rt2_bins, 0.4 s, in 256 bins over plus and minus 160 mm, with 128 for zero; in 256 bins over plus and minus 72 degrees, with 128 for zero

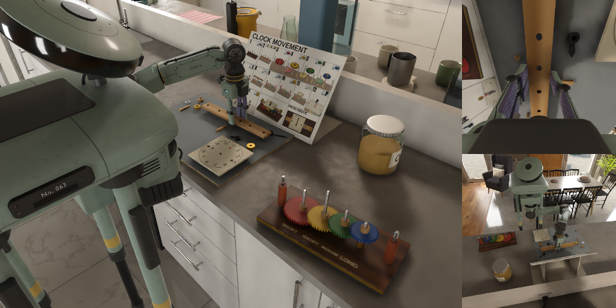R 663 180 50, 0 0 -100, -100 -4 0, 39. Base. Camera -66 -660 719, 51 62 -60, 75 -66 -5

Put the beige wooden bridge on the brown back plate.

0 108 66 161 128 128 129 193 128 128 128
